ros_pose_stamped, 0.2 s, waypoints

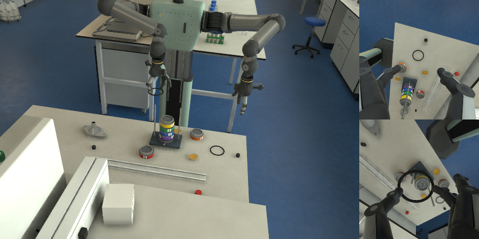R 453 -24 331, -1 0 -100, -83 56 1, 61, tips 0 -45 145, 23 78 145, 0 35 146, -23 77 145. L 484 428 313, 0 -1 -100, 98 18 -1, 79, tips 0 49 145, 23 -102 129, 0 -48 147, -23 -100 131. Base. Camera 1869 276 1162, -81 -9 -58, -16 98 7
right_pose: {position: {x: 0.4530, y: -0.0239, z: 0.3309}, orientation: {x: 0.472, y: -0.882, z: -0.003, w: 0.004}}
right_gripper: {position: 0.0614}
right_thumb: {thumb_x: 0.0000, thumb_y: -0.0445, thumb_z: 0.1448}
right_index: {index_x: 0.0230, index_y: 0.0779, index_z: 0.1451}
right_middle: {middle_x: 0.0000, middle_y: 0.0346, middle_z: 0.1464}
right_ring: {ring_x: -0.0230, ring_y: 0.0773, ring_z: 0.1447}
left_pose: {position: {x: 0.4845, y: 0.4279, z: 0.3130}, orientation: {x: 0.640, y: 0.768, z: -0.006, w: 0.002}}
left_gripper: {position: 0.0790}
left_thumb: {thumb_x: 0.0000, thumb_y: 0.0491, thumb_z: 0.1451}
left_index: {index_x: 0.0230, index_y: -0.1025, index_z: 0.1294}
left_middle: {middle_x: 0.0000, middle_y: -0.0476, middle_z: 0.1467}
left_ring: {ring_x: -0.0230, ring_y: -0.1002, ring_z: 0.1313}
base: {forward: 0.0000, left: 0.0000, turn_left: 0.000}

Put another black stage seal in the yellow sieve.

right_pose: {position: {x: 0.4680, y: 0.0137, z: 0.3281}, orientation: {x: 0.472, y: -0.882, z: -0.003, w: 0.003}}
right_gripper: {position: 0.0465}
right_thumb: {thumb_x: 0.0000, thumb_y: -0.0351, thumb_z: 0.1440}
right_index: {index_x: 0.0230, index_y: 0.0776, index_z: 0.1452}
right_middle: {middle_x: 0.0000, middle_y: 0.0191, middle_z: 0.1425}
right_ring: {ring_x: -0.0230, ring_y: 0.0773, ring_z: 0.1446}
left_pose: {position: {x: 0.4848, y: 0.4280, z: 0.3130}, orientation: {x: 0.640, y: 0.768, z: -0.006, w: 0.002}}
left_gripper: {position: 0.0796}
left_thumb: {thumb_x: 0.0000, thumb_y: 0.0492, thumb_z: 0.1450}
left_index: {index_x: 0.0230, index_y: -0.1025, index_z: 0.1296}
left_middle: {middle_x: 0.0000, middle_y: -0.0483, middle_z: 0.1467}
left_ring: {ring_x: -0.0230, ring_y: -0.1034, ring_z: 0.1282}
base: {forward: 0.0001, left: 0.0000, turn_left: 0.000}
